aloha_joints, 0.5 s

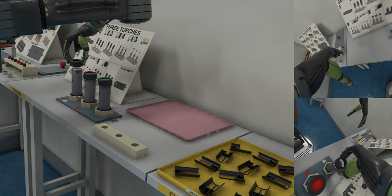R joints 100 45 -102 98 125 -59 -52, 449 -107 154, 0 0 -100, -9 100 0, 41, tips 15 19 124, 24 75 125, 7 75 125, -10 43 55, -22 42 51. L joints 87 67 -77 140 62 -86 72, 390 216 181, 0 -1 -100, -100 0 0, 96, tips 15 12 123, 21 -106 124, 4 -106 125, -13 -107 122, -28 -104 102. Torso joints 381. Base. Camera -523 -881 422, 85 42 -31, 46 -88 7
[1.518, 1.174, -1.344, 2.445, 1.077, -1.495, 1.262, 1.00, 0.015, 0.012, 0.123, 0.021, -0.106, 0.124, 0.004, -0.106, 0.125, -0.013, -0.107, 0.122, -0.028, -0.104, 0.102, 1.746, 0.780, -1.779, 1.709, 2.184, -1.023, -0.913, 0.43, 0.015, 0.019, 0.124, 0.024, 0.075, 0.125, 0.007, 0.075, 0.125, -0.010, 0.043, 0.055, -0.022, 0.042, 0.051, 0.381, 0.000, 0.000, 0.000]

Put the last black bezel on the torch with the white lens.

[1.518, 1.174, -1.344, 2.445, 1.077, -1.495, 1.262, 1.00, 0.015, 0.012, 0.123, 0.021, -0.106, 0.124, 0.004, -0.106, 0.125, -0.013, -0.107, 0.122, -0.028, -0.104, 0.102, 1.720, 0.777, -1.782, 1.697, 2.175, -1.017, -0.927, 0.27, 0.016, 0.036, 0.121, 0.023, 0.066, 0.124, 0.006, 0.067, 0.123, -0.010, 0.044, 0.055, -0.022, 0.042, 0.051, 0.381, 0.000, 0.000, 0.000]
